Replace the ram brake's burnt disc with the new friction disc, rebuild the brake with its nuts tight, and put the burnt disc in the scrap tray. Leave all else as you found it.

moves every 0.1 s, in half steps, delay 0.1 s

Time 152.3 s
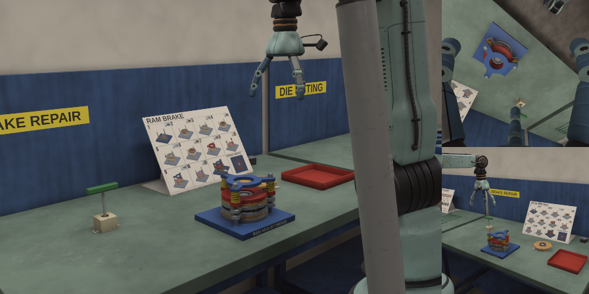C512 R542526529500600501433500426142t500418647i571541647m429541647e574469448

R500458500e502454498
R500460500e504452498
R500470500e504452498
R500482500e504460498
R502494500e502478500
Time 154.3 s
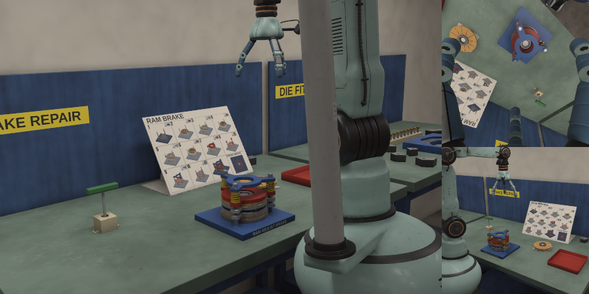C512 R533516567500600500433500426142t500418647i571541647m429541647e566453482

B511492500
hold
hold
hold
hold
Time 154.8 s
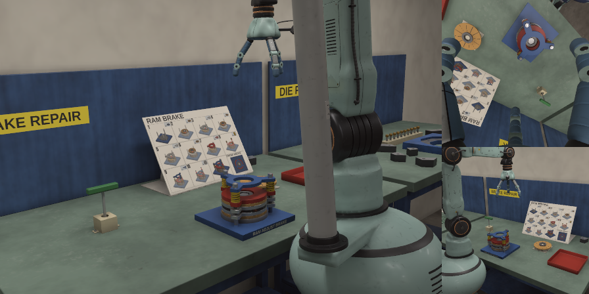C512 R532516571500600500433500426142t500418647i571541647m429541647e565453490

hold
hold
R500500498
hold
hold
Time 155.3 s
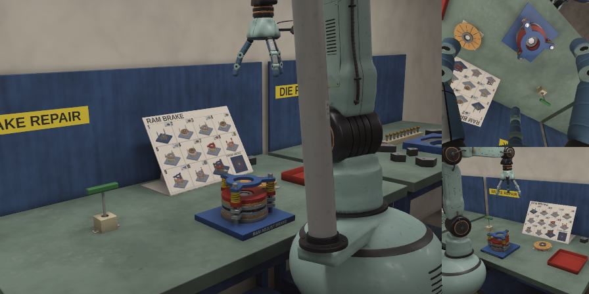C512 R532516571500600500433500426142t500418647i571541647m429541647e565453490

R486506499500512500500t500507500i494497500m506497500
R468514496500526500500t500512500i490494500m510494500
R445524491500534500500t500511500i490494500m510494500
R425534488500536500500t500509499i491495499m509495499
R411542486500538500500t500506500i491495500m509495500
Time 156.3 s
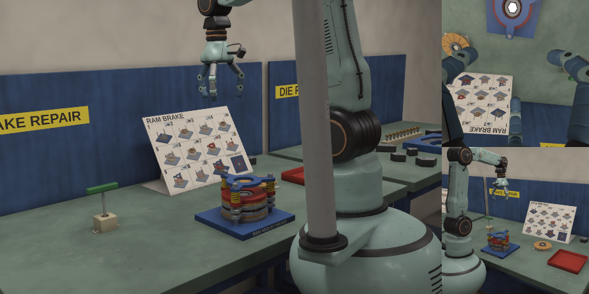C512 R496532566501600501404501473094t500440647i545526647m455526647e556455502

R397548485500536502500t500508500i490494500m510494500
R397548485500536502500t500509500i490494500m510494500
R397548485500534504500t500509500i491495500m509495500
R395550483500536504500t500511500i495497500m505497500
R397550485500536502500t500512500i496498500m504498500
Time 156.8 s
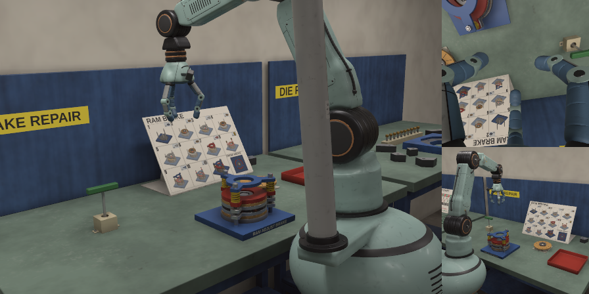C512 R468546562501600500400501507063t500454647i531518647m469518647e539461512

R395552485500536502500t500508500i499499500m501499500
R397552485500536502500t500508498i487493496m513493496
R397554485500536502500t500504500i499500500m501500500
R399554485500536502500t500508498i491495497m509495497
R401554485500538504500t500501501i505503502m495503502
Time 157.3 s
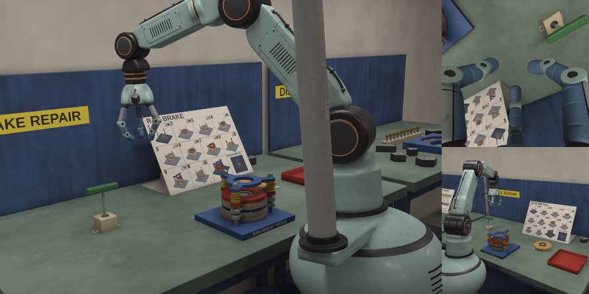C512 R439560558501600500409501541044t500467646i524514646m476514646e516475518

R405554487500538504500i505502501m495502501
R411554488500538502500t500497501
R427548490500536502500
R446540493500532502500i501501500m499501500
R466530496500524502500
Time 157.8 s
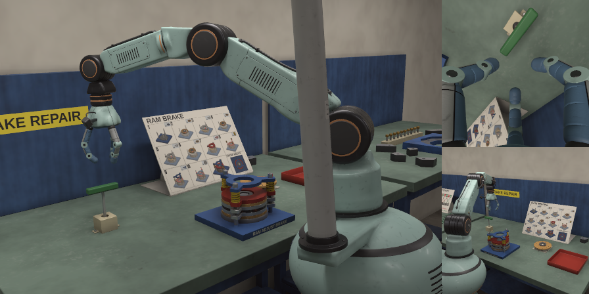C512 R416574554501600500428501570050t500467647i529516647m472516647e497497521

R480522497500518502500
R492510500500510502500
R498504500
hold
R500500500
R500500500
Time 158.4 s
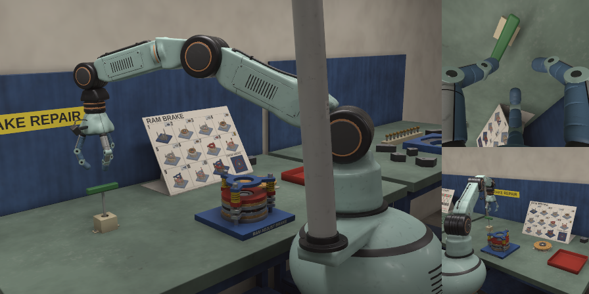C512 R413578554500600500437500577050t500467647i529517647m471517647e493504521

R502508494
R503516484
R503520478500498500500
R505522476
R503518480500498500500
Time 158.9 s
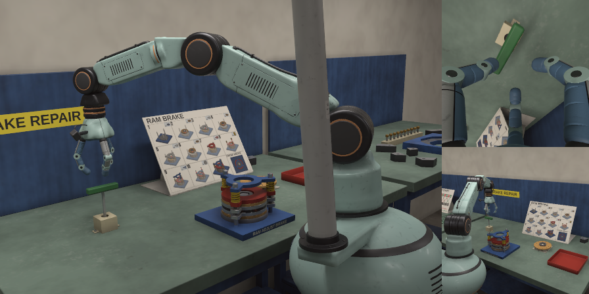C512 R413581550500600500436500577050t500467647i529517647m471517647e493502520

R501512486
hold
R502502498
hold
hold
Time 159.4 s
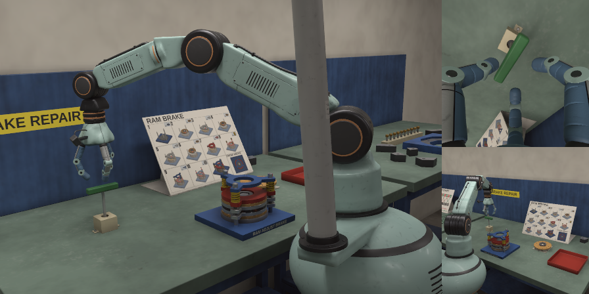C512 R414584548500600500435500576050t500467647i529517647m471517647e493501518

R500518500
R502536498
R502538498
R500530500
R500516500
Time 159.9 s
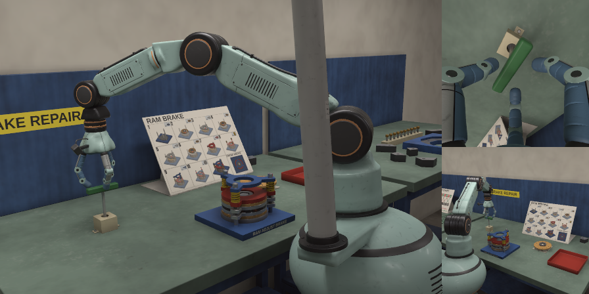C512 R414590547500600500435500576050t500467647i529517647m471517647e492502519

hold
R500500500
hold
Rt500506500i495497500m505497500
Rt500512500i490494500m510494500
Rt500512500i490494500m510494500
Rt500512500i489494500m511494500
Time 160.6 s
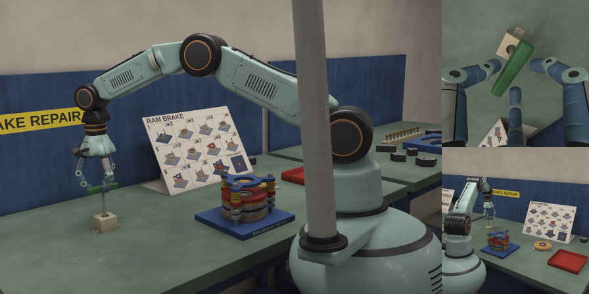C512 R414592547500600500435500576040t500473647i525514647m475514647e492503519

Rt500504499i495497498m505497498
Rt500513493i483490490m517490490
Rt500525485i471482478m529482478
Rt500532478i468479471m532479471
R500496500t500533478i479480480m521480480
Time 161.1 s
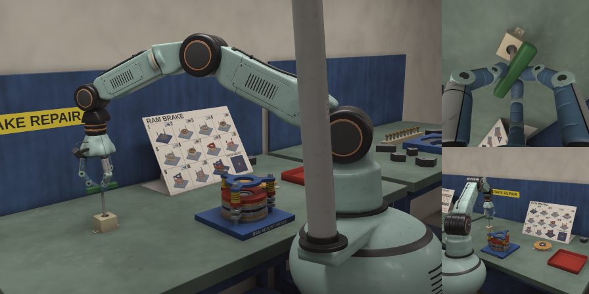C512 R414592547500600500435500576012t500481646i507509641m493509641e492503519

R500486500t500535477i480479481m520479481
R500472500t500533478i480478480m520478480
R500454500i480477480m519477480
R508442504
R539438512i481477480
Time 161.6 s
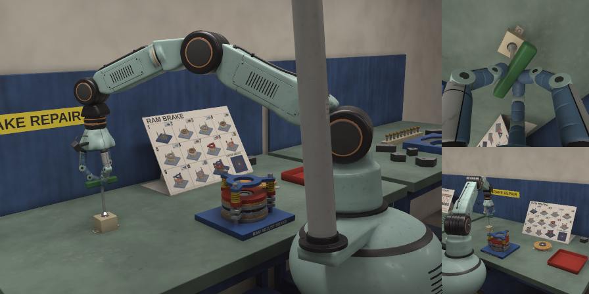C512 R414586547500600500435500576010t500481646i505509641m495509641e493501518

R573440522t500533479i475480475m525480475
R596444529
R604450531
R604456531
R604458533
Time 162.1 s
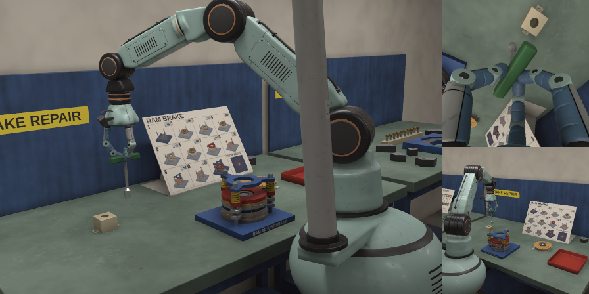C512 R433571553499600500435499576010t500481646i505509641m495509641e509481518

R604460533
R606460533
R608462533
R606464533
R606466533
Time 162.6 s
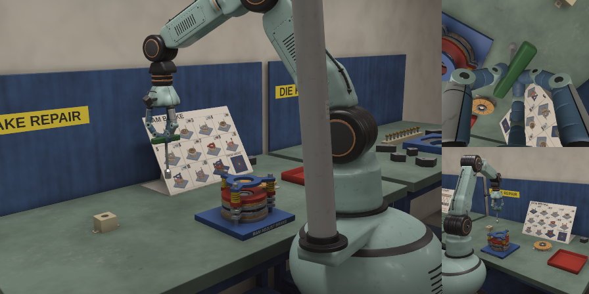C512 R462559561499600500435499576010t500481646i505509641m495509641e531466516

R608468535
R604472533
R600476531
R584484528
R565494521
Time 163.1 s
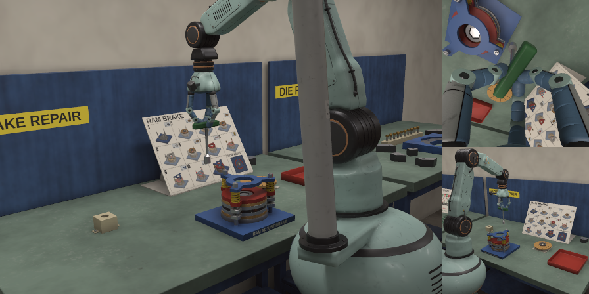C512 R491551570499600500435500576010t500481646i505509641m495509641e548458510

R543502516
R524508509
R512506503
R504502502
hold
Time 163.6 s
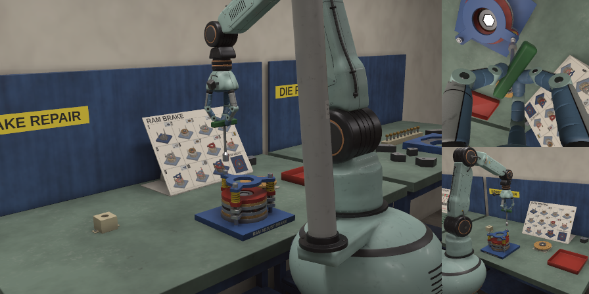C512 R502552573500600500435500576010t500481646i505509641m495509641e552457509

hold
R500514498
R498528494
R498528496500502502500
R498520496
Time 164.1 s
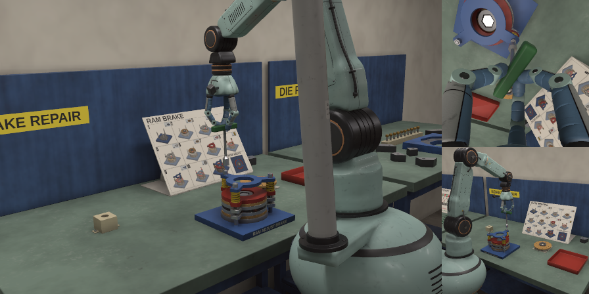C512 R502556573500600500436500576010t500481646i505509641m495509641e551457510

R500510498
hold
R500500500
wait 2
R500502500
R500506500500498500500
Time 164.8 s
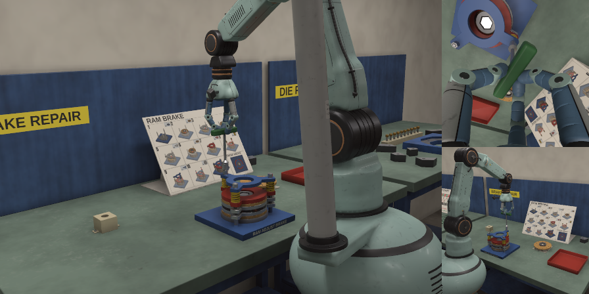C512 R501558572499600500436500577010t500481646i505509641m495509641e551457510

R500508498
R500508498500496500500
R498508498500476500500
R498508498500464500500
R500508500498514500500
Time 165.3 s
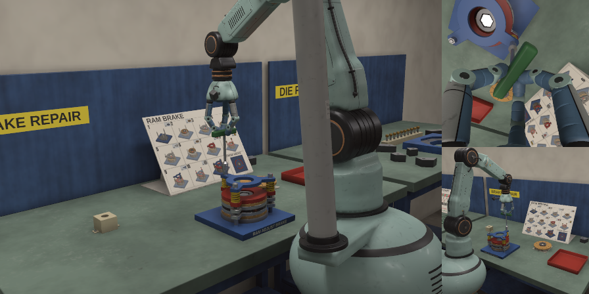C512 R501559572499600500427499568010t500481645i505509641m495509641e550458510

R502508502498568500500
R502510502500538500500
R500506500502484500500
R498508498500474500500m524480476
R498506500
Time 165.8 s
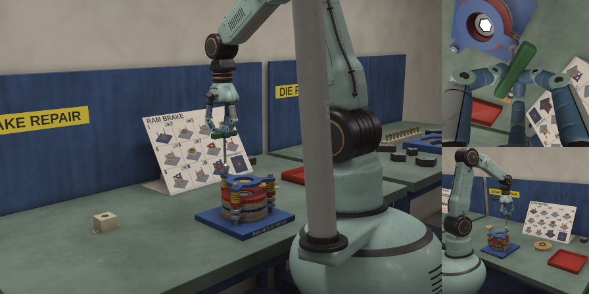C512 R502561572500600500437500578010t500481646i505509641m495509641e550458511

hold
hold
hold
R498502502t500517491i486489489m513489489
R496502504502498500500t500501500i499500500m501500500
R496502504t500498500i502501500m498501500
